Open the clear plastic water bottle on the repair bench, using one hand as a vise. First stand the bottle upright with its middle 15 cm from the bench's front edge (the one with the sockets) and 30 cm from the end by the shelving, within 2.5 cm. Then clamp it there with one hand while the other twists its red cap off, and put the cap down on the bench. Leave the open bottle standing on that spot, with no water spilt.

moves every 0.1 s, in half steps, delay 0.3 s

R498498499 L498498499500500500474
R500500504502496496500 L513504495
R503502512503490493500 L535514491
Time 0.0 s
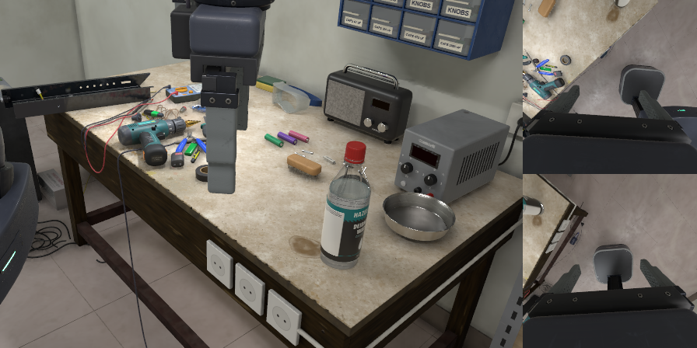C529 R493551348500600500495500400110e436474297 L472553449500600500495500400110e400467431

R507502519508484488500 L558522489
R509502524509480484500 L576528486
R509500528510478483500 L586532484
R510500531511476481500 L588534485
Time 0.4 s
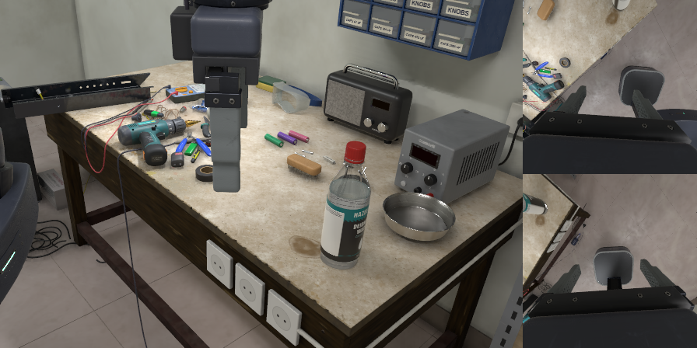C529 R493552350503600502499502400110e436473297 L477555448500600500495500400084e404468432

R510500531511476481500 L588534485
R510502531511476481500 L589534483
R510502531511476481500 L588534485
R510502531511476481500 L588534485
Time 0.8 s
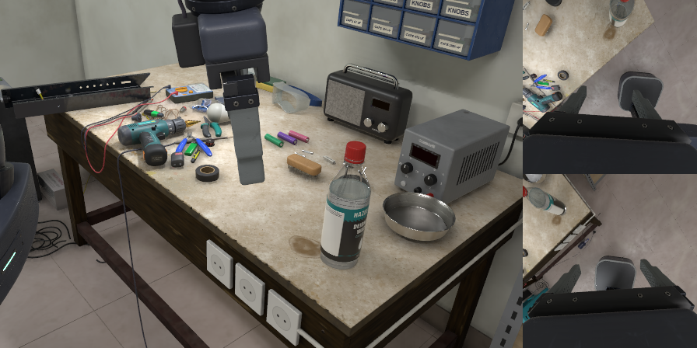C529 R496552356515598511517508402110e434473296 L495563446499600500495500400084e422472435

R508500530511478481500 L586534484
R508500530510478483500 L586534484
R507500527509480484500 L581530486
R506500525508482486500 L571526488
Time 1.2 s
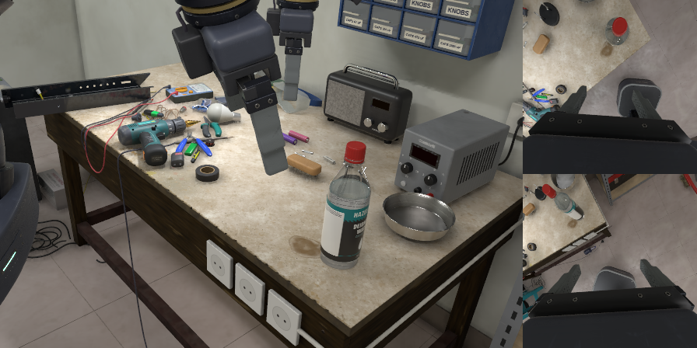C529 R499553363525594522535512407110e434473295 L515570443499600500495500400084e440481435

R504500521508484486500 L562524489
R503500517506486487500 L553520489
R502498514505488489500 L544516491
R501498512505490494500 L534512493
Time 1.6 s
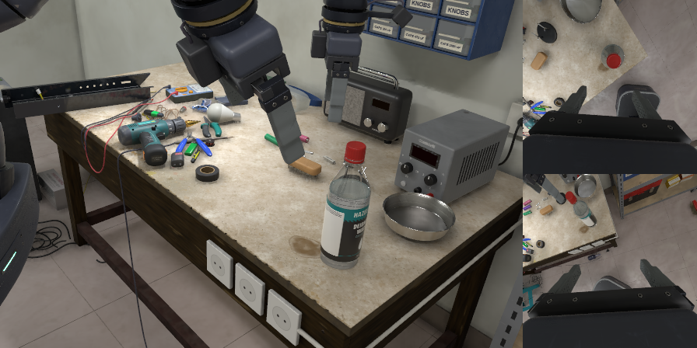C529 R501553369532589532550513414110e435473294 L532577440499600500495500400084e456493433

R501500507504494495500 L524508495
R499500502
hold
hold
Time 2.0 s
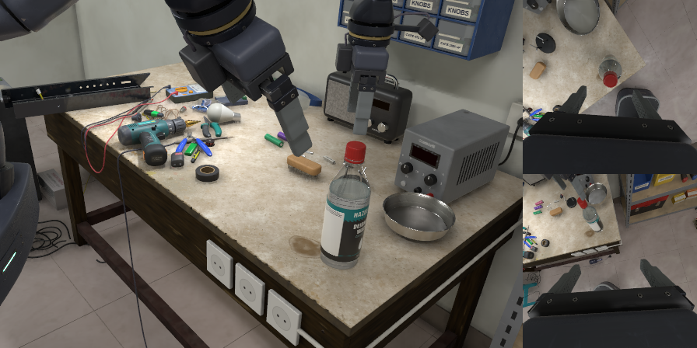C529 R502553372535586538557512419110e435474293 L541581439499600500495500400084e465502431

hold
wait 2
R497496497 L496496498
hold
L497496497
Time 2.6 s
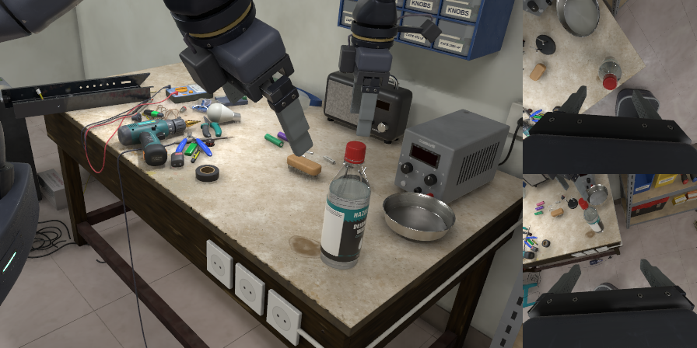C529 R502554373535585538558512419110e435474293 L542581439500600500495500400084e466503430

hold
hold
L496524498500500500474
L496548498
L498558499
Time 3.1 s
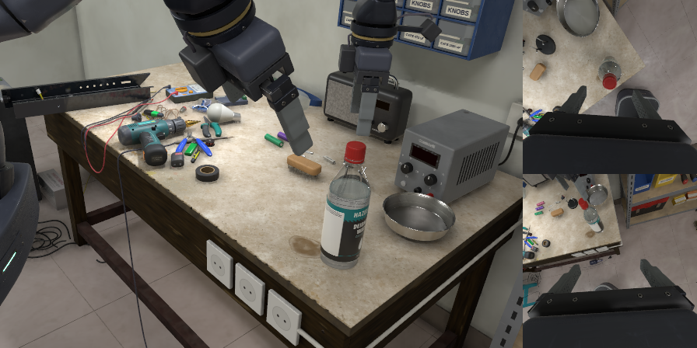C529 R502553372535585538558512419110e435474293 L541581439500600500495500400084e466503430

L498550499
L498540499
L498526499501500498500
L497514497
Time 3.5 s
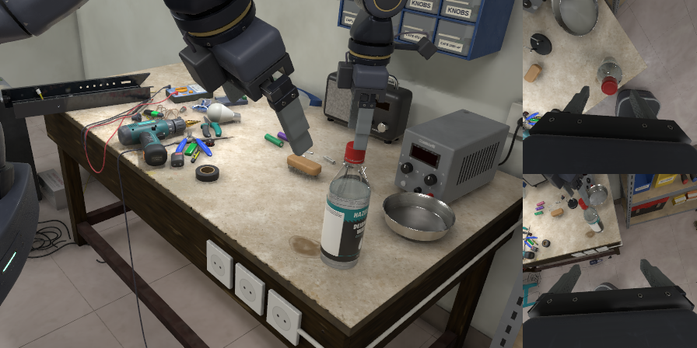C529 R502553372535585538558512419110e435474293 L541589438500600500495500400067e467506431

hold
hold
hold
L498496499500500500460
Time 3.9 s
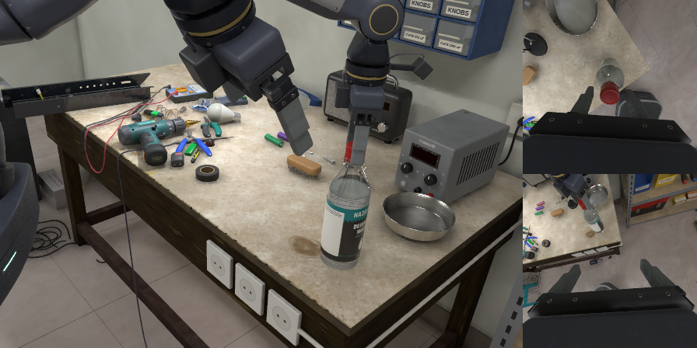C529 R502553372535585538558512419110e435474293 L541596438500600500495500400058e468508431

L498496499500500500460
L498498499500500500460
hold
L496498498500500500460
L496498498500500500460
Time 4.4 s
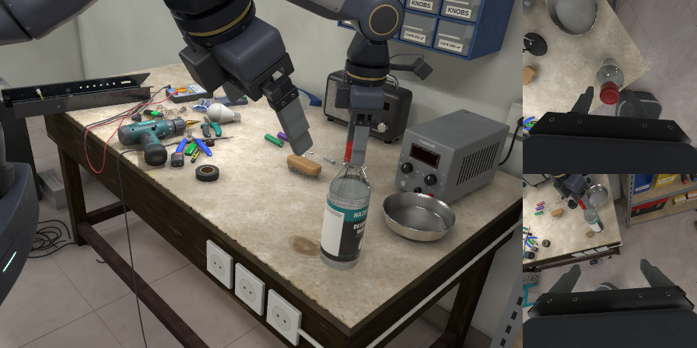C529 R502553372535585538558512419110e435474293 L541596438500600500495500400058e468508431

L499498497500500500490
L499498497500500500490
L497498497500500500490
hold
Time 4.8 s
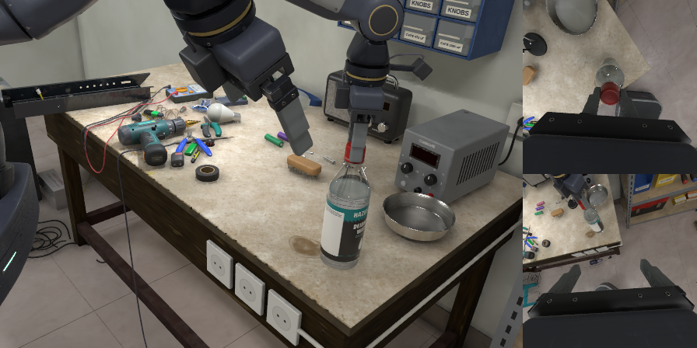C529 R502553372535585538558512419110e435474293 L541596439500600500495500400033e468508431

hold
L498498499
hold
hold
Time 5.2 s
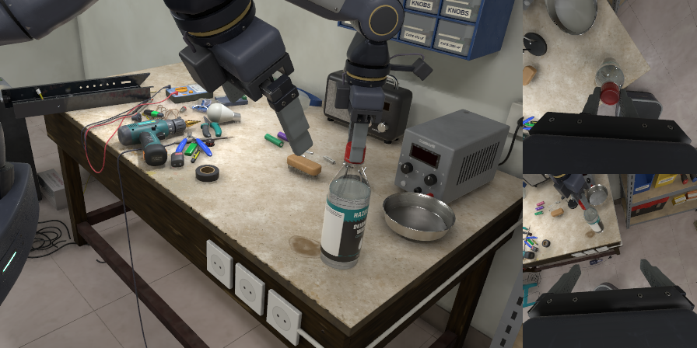C529 R502553372535585538558512419110e435474293 L541596438500600500495500400033e468508431

hold
R503502519502494496490 L496484498
R509504544503490493500 L493472506
R516506562505486489500 L483466528
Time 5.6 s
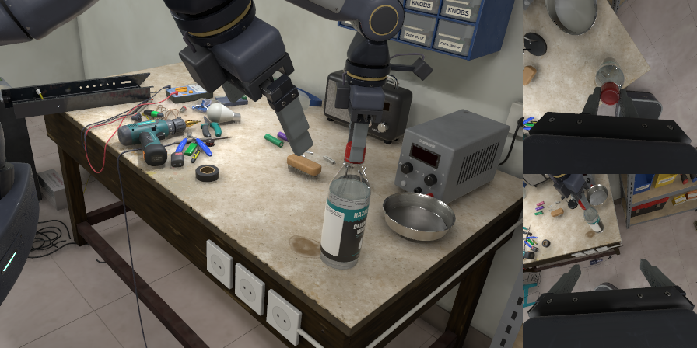C529 R502553372535585538558512419110e435474293 L541596439500600500495500400033e469508431

R518506572508484486500 L467470549
R519508579508482486500 L454480567
R520508582509480484500 L451488574
R521508584509480484500 L447492579
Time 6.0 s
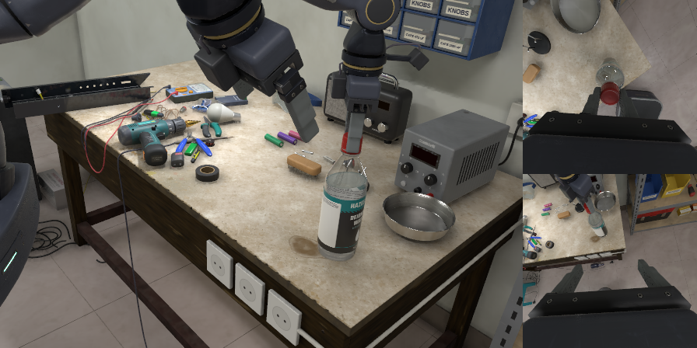C529 R505555383537582543565511425100e439476297 L539592442500600500495500400033e467506432

R520508582509482484500 L448492575
R520506577509482484500 L453492571
R518506572508484486500 L455494565
R517506565508486488500 L460496554
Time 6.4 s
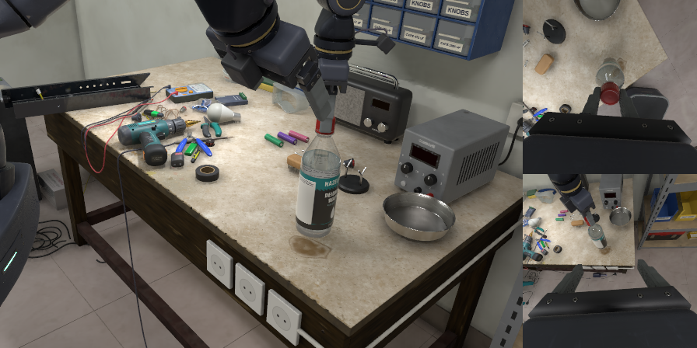C529 R509557401538575554576508435100e447482306 L529591458500600500495500400033e459501440

R513504559508486488500 L468498547
R512504547505488489500 L481510529
R512502542504490491500 L487518514
R509502535505492494500 L494514504
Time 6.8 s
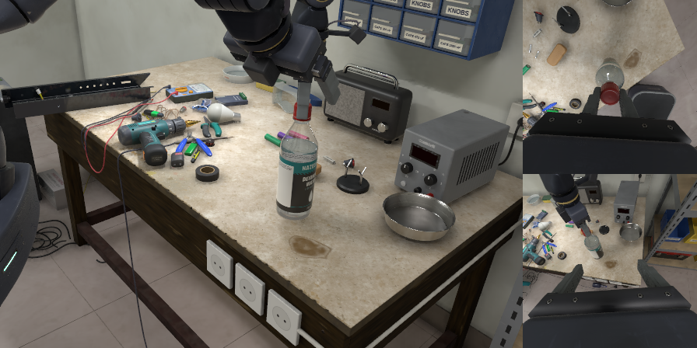C529 R514559416538569562583504445100e454489315 L520591472500600500495500400033e453499446

R506502527504494495500 L496504500
L499500497
R498498504501498498500 L497500497
L498498499
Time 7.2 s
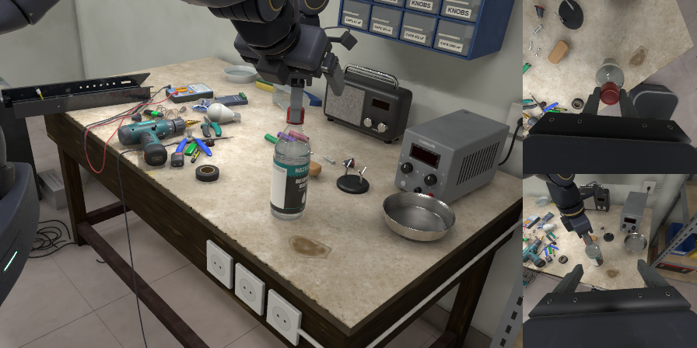C529 R516560425537565566587501451100e458496320 L518595475500600500495500400033e453501448

R497498497
hold
hold
hold
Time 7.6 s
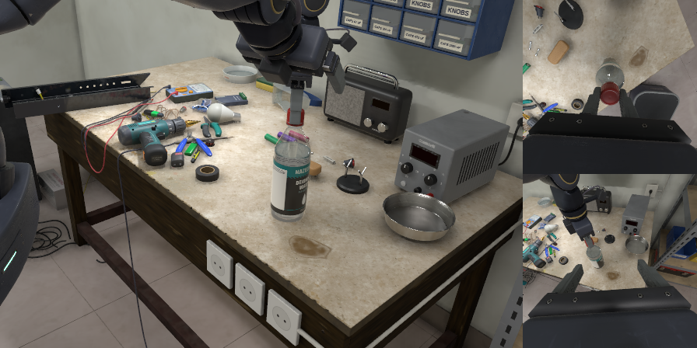C529 R516560427537564568588500452100e459497321 L518596475500600500495500400033e453501449

R498500499
R498504499e504512500 Le498508505
R499508497e505516498
R497512497e503520499 L496496498e496510500
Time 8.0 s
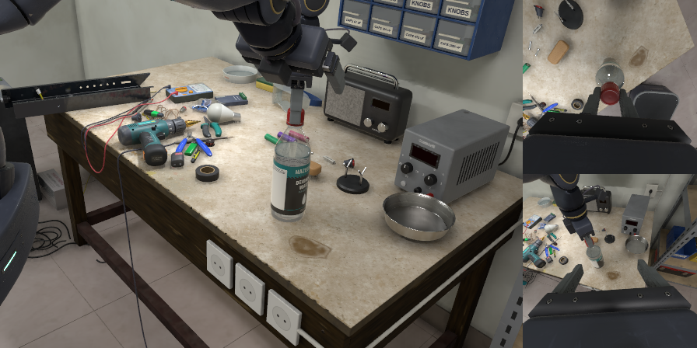C529 R516560427537564568588500452100e459497321 L518596475500600500495500400033e453502449

R496514498e502520501 Le497512497
R496518498e502524501 Le497514497
R498522499e502528501 Le495518496
R496526498e502532501 Le495520496
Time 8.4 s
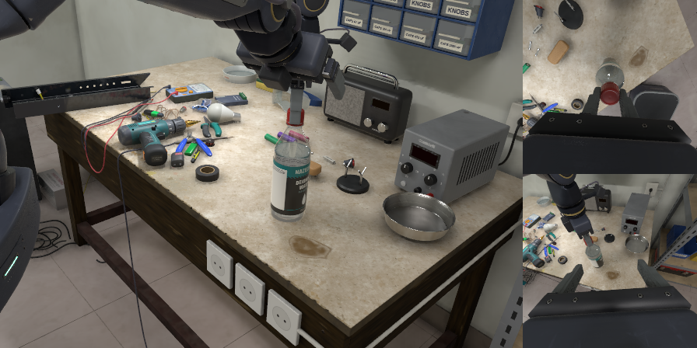C529 R517562426537564568588500452100e460500321 L518596475500600500495500400033e452503449

R496528498e502534501 Le495522496
R496532498e502538501 Le494526495
R499536497e502542501 Le494528495
R499538497e502544501 L499494497e494530495
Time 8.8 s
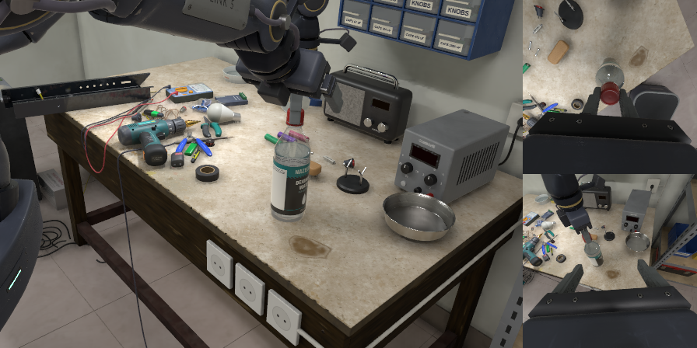C529 R517567427537564568588500452100e460505321 L518596475500600500495500400033e451506448

R499538497e502544501 Le494530495
R496540498e501544503 Le495532496
R496542498e501544503 Le495532496
R496544498e503546503 Le495532496
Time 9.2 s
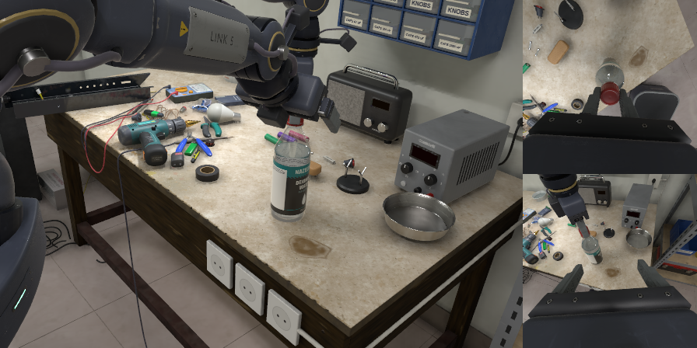C529 R517576427537564568588500452100e460513321 L518596475500600500495500400033e449511447

R499542497e504544502 Le496532494
R497546497e504546502 Le498534495
R498540499e502544501 Le498534495
R498538499e501544503 Le498534495
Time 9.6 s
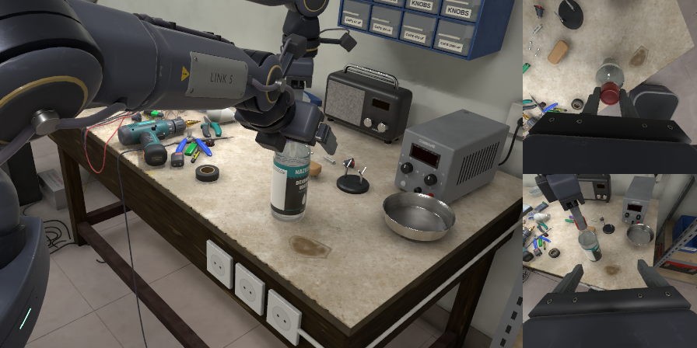C529 R516586427537564568588500452100e460522321 L518596475500600500495500400033e447517446

R498538499e501544503 Le498536495
R496538498e502544501 L498496499e500538496
R496536498e502542501 Le500538496
R497538497e502544501 Le502538496
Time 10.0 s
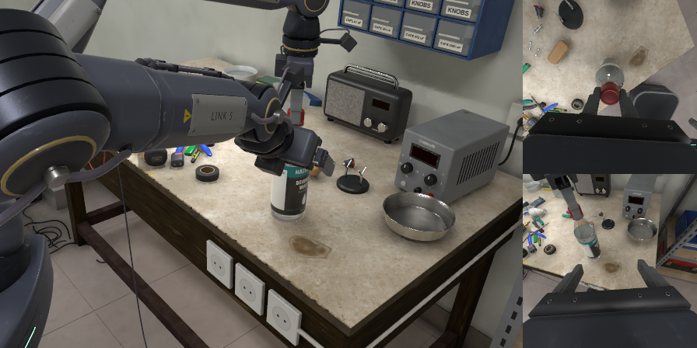C529 R517595427537564568588500452100e460530321 L518596475500600500495500400033e446524445

R499536497e502542501 Le502538496
R499536497e502542501 Le502540496
R498532499e500542500 Le504540495
R498528499e500540500 Le504542495
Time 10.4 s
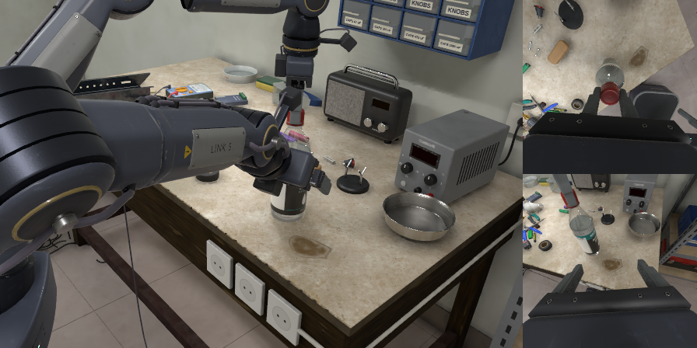C529 R516603426537564568588500452100e460539321 L518596475500600500495500400033e446531444

R498526499e500538500 Le506542496
R496522498e500532500 Le505534498
R496518498e502526501 Le505526498
R499514497e502520501 Le505520498
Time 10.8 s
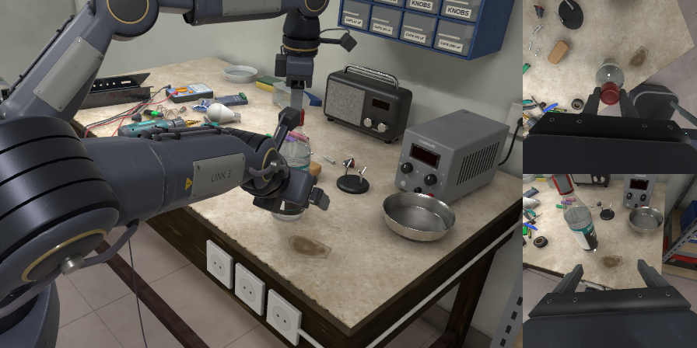C529 R517610427537564568588500452100e460547321 L518596475500600500495500400033e446539443

R499514497e502518501 L496498498e505516498
R498510499e502514501 Le503512499
R496504498e502508501
hold
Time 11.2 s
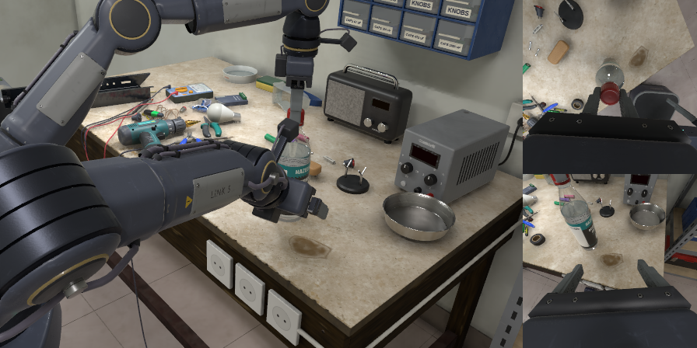C529 R517615426537564568588500452100e460552321 L518596475500600500495500400033e447545443

hold
hold
L498494499
hold
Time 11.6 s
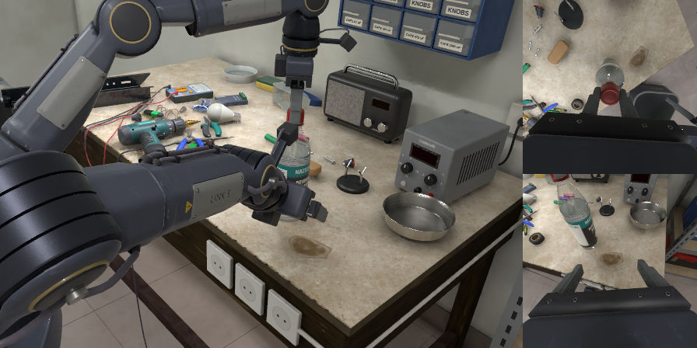C529 R516616426537564568588500452100e460554321 L518596475500600500495500400033e447546443

hold
L497494497
R498498504503502499500 L497498497500500500519
R494500519510502493500
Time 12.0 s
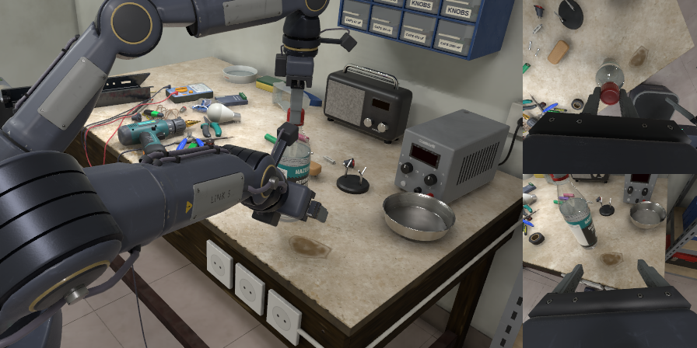C529 R516616427537564568588500452100e460554321 L518596476500600500495500400033e447546443

R488502536517504488500
R486502551522506486500
R482502560527506484500
R480502563530506483500 L498502499
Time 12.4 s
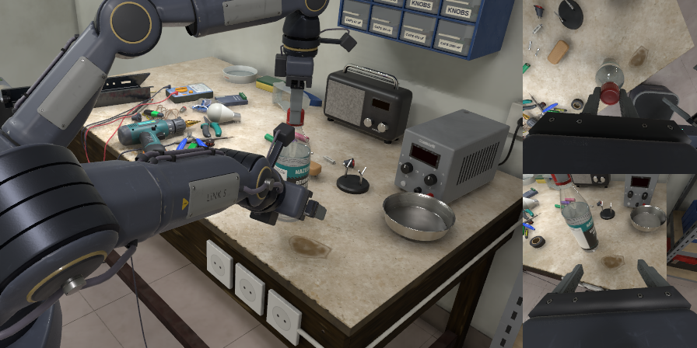C529 R516616429539560570587500451100e459553322 L518596475500600500495500400033e447546443

R480498563530506483500 L498502499501512498500
R480496563531506481500 L499502497501552498500
R483496562530508478500 L499498497502588501500
R487498562530508478500 L499498497502602501500
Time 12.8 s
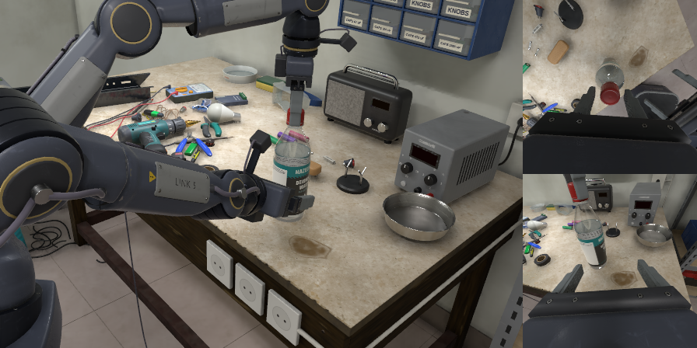C529 R512617442548540578585500447100e447550341 L518596475500600500494500400052e447546443

R494500563528508482500 L498498499500604500500
R508504565519506487500 L496498498500606500500
R521504564510502493500 L497498497500604500500
R530504560 L499498497500606500500
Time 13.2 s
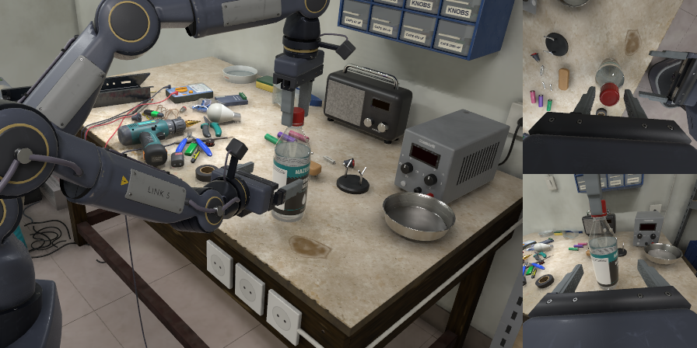C529 R509617456556515581582500443100e433559362 L518596475500600500437500423052e447547444

R532504550 L498498499500604500500
R530504540500502500500 L498498499500604500500
R525502531 L497498497501604498500
R521502522 L499498497501606498500
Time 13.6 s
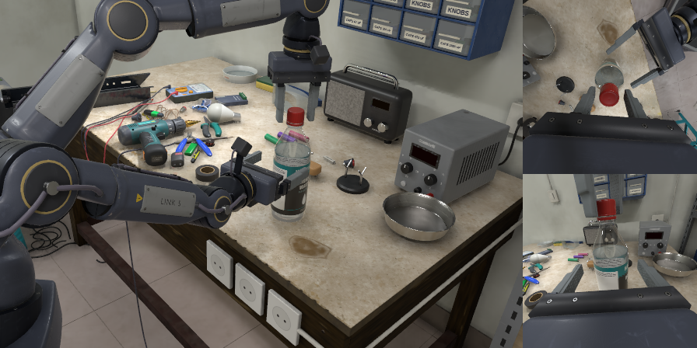C529 R514617470558507581582500442100e433574370 L518597475500600500401500489052e446547445

R513500515 L498496499500592500500
L498498499500552500500
hold
hold
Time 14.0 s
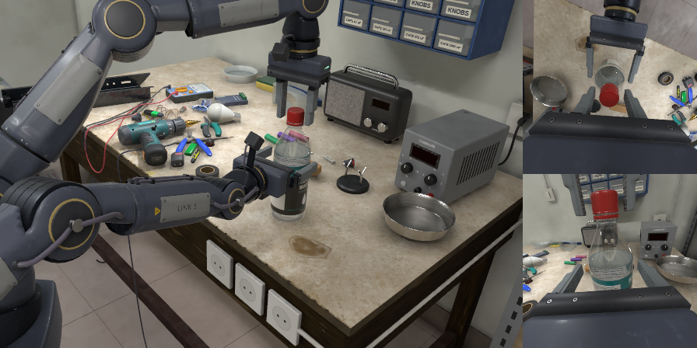C529 R519618477558507581581500442100e438587372 L518596475500600500421500561052e445548447

hold
R499498497500500500466 L499498497500500500460
L501498498500500500460
R499498497 L501498498500500500460
hold
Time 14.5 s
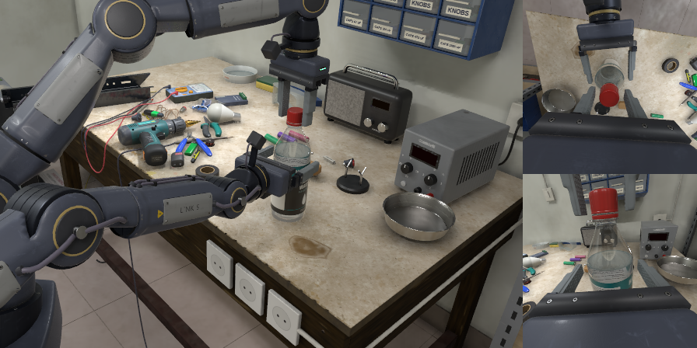C529 R520618477558507581581500442100e438590372 L518596475500600500430500572052e445548447

L496496498500500500461
hold
L497498497
hold
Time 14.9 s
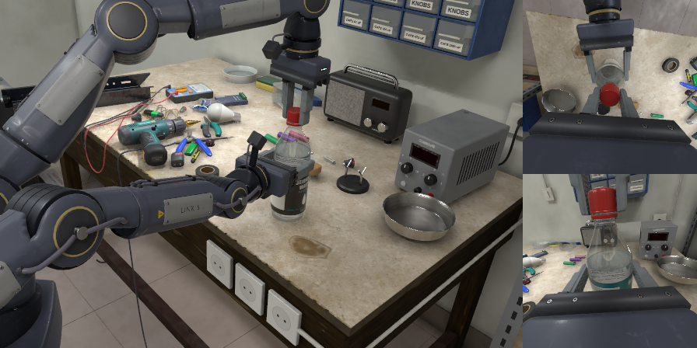C529 R520618477558507581581500442076e439590372 L519597475500600500430500572034e446549447

hold
hold
hold
hold
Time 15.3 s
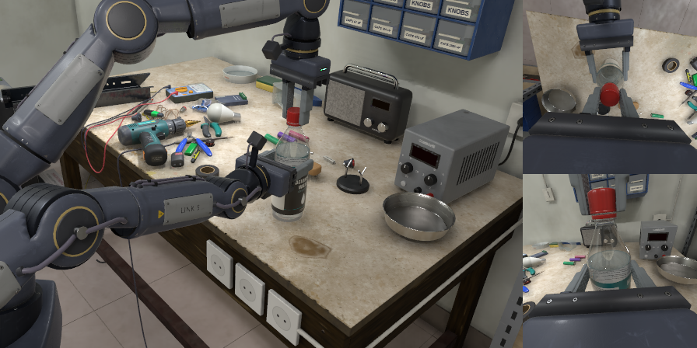C529 R520618477558507581581500442071e438590372 L518597475500600500430500572033e446549447

L499498497500492500500
L499496497500482500500
L499496497500472500500
L499496497500462500500
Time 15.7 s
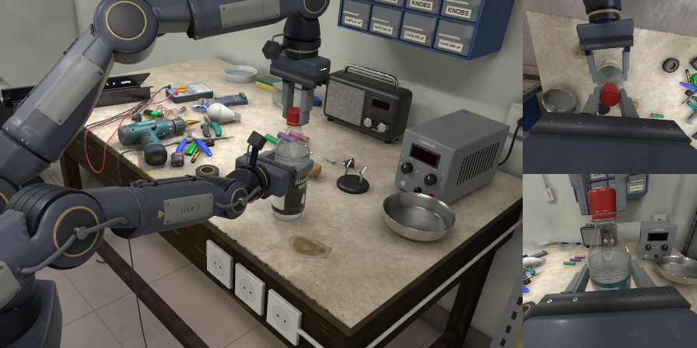C529 R520618477558507581581500442071e438590372 L518597475500600500430500571033e446549447

L499496497500450500500
L499496497500438500500
L499496497500422500500
R499498497 L499496497500410500500
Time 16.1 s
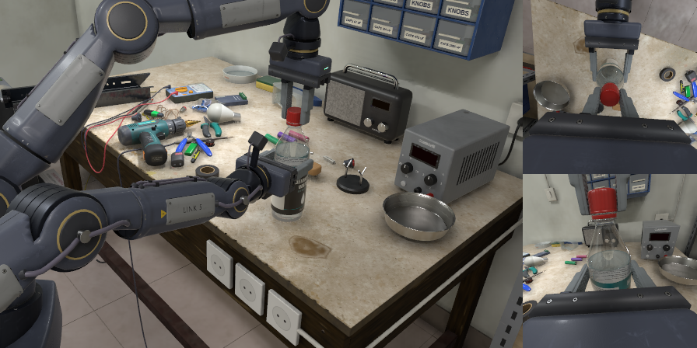C529 R520618477557507582582500443071e440589371 L518597476500600500418500557033e446549447

L499496497500400500500
L499496497500394500500
L499496497500394500500
L497496497500392500500
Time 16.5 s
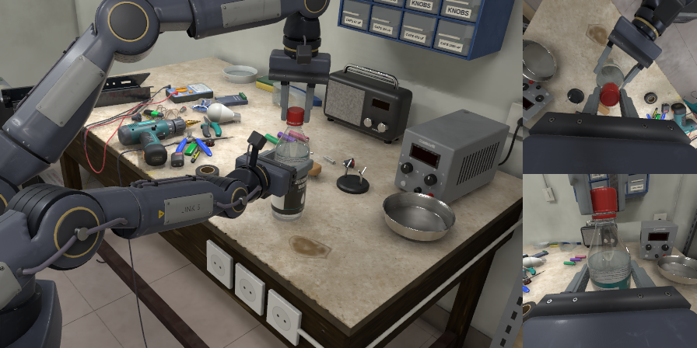C529 R520618477558508581581500442071e439590372 L518596476500600500400500502033e446548446

L497496497500390500500
L499496497500390500500
L499496497498390499500
L499496497501392498500
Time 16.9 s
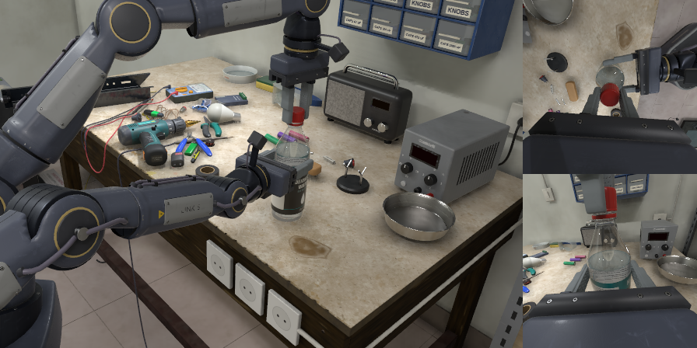C529 R520618477558507581581501442071e439590372 L518596476500600500428500430033e447547444

L499496497501392498500
L499496497498392499500
L499496497498390499500e504504500
L499496497501388498500
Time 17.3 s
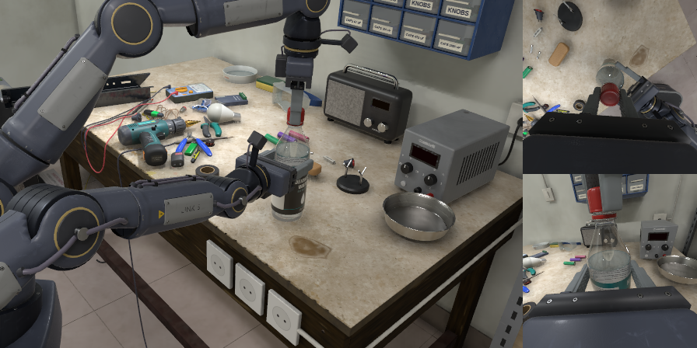C529 R520618477558507581581501442071e439590372 L518596475500600501500501400033e448546442

L499496497501392498500
L499496497499390497500
L499496497499390497500
L499496497501390498500
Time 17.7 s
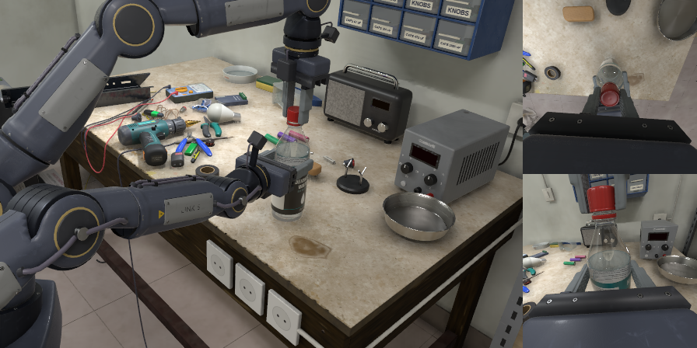C529 R520618477558507581581501442071e439590372 L518596475500600501573501431033e448546440

L501496498501390498500
L501496498499388497500
L498496499499388497500
L498496499501390498500
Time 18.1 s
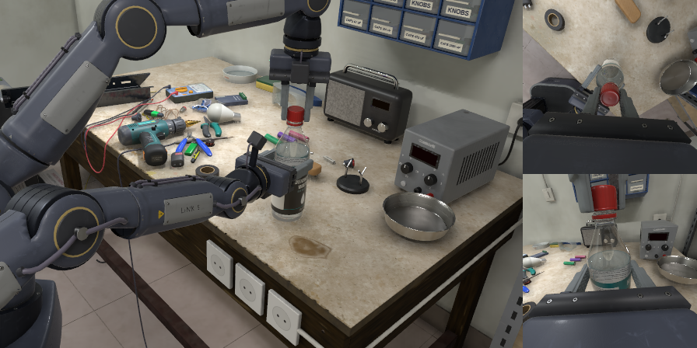C529 R520618477558507581581501442071e439590372 L518596475500600501600500504033e449545438

L499496497501390498500
L499496497501392498500
L498496499500402500500
L498494499500418500500
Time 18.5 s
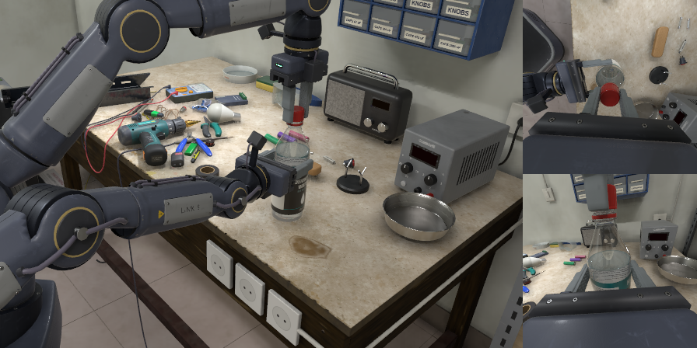C529 R520618477558507581581500442071e439590372 L518596475500600500573500569033e451545436

L496490498500442500500
L497488497500462500500
L498492499500480500500
L498496499
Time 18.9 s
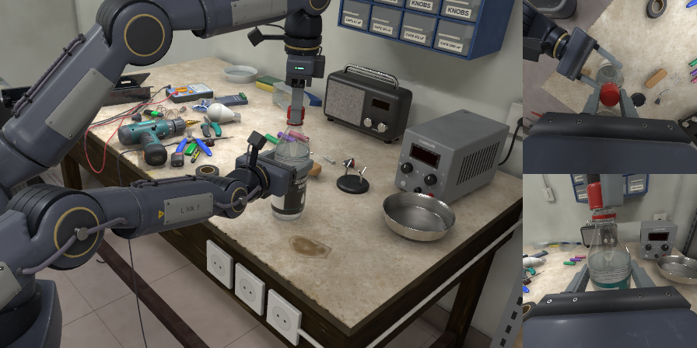C529 R520618477558508581581500442071e439590372 L519595475500600500511500599033e452545434

hold
hold
L495480498
L488464501
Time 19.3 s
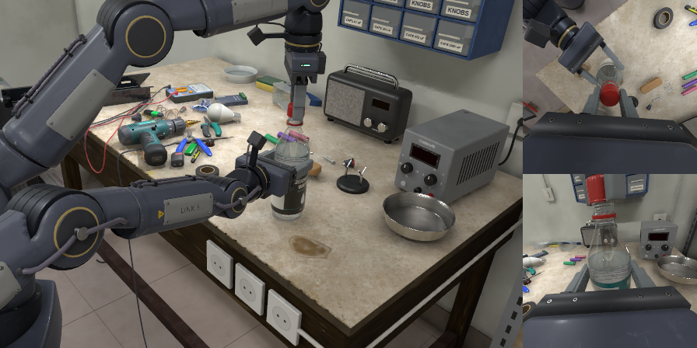C529 R520618477558507581581500442071e439590372 L519594476500600500493500600033e452545434

L465464515
L439478529
L419492538
L412506539
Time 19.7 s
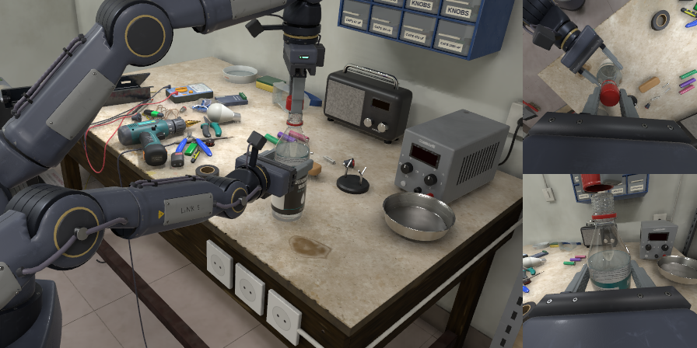C529 R520618477558507581581500442071e439590372 L517590476500600500493500600033e452545434

L414522540
L418536540
L422548537
L434556530
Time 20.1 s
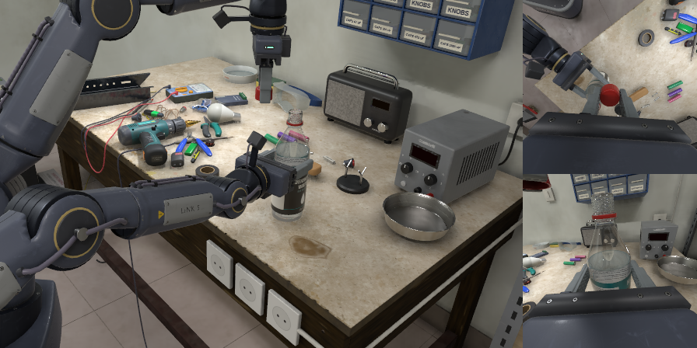C529 R520618477558507581581500442071e439590372 L500589484500600500493500600033e440537435

L460572517
L482588505
L496598500
L498594499e519518517
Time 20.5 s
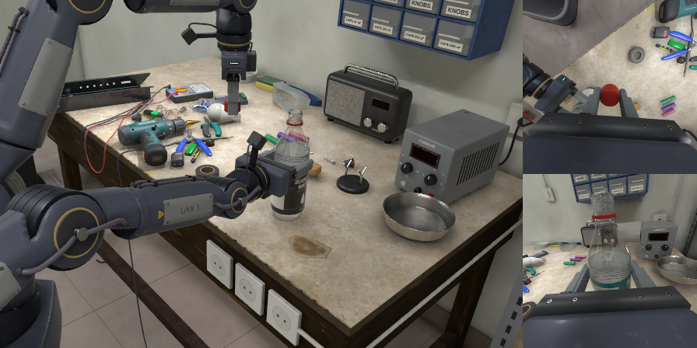C529 R520618478558507581581500442071e439590372 L486601492500600500493500600033e430532437

L498594499
L498590499
L499588497
L499580497
